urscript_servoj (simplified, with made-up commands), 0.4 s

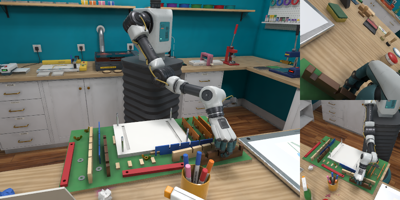R joints 37 0 55 -18 -60 30, 638 -272 51, 0 0 -100, 90 -43 0, 9, tips 15 32 125, 24 56 125, 6 56 126, -9 40 66, -21 39 60. Torso joints 462. Base. Camera 869 -904 522, -65 65 -39, 70 71 2
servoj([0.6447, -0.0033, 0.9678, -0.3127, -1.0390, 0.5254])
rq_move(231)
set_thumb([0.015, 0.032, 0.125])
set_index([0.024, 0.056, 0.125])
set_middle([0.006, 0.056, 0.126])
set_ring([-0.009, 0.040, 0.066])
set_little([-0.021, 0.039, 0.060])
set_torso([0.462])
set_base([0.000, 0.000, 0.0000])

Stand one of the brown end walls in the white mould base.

servoj([0.6446, -0.0033, 0.9788, -0.3106, -1.0491, 0.5216])
rq_move(255)
set_thumb([0.017, 0.051, 0.118])
set_index([0.022, 0.047, 0.122])
set_middle([0.006, 0.050, 0.122])
set_ring([-0.009, 0.040, 0.061])
set_little([-0.020, 0.039, 0.056])
set_base([0.000, 0.000, 0.0005])
